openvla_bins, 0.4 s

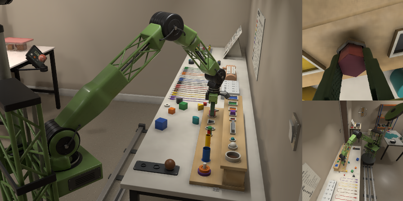R 357 80 1869, 0 92 38, -23 37 -90, 31. Base. Camera 826, 0 -92 -38

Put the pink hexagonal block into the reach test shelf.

128 128 128 128 128 128 114 128 128 128
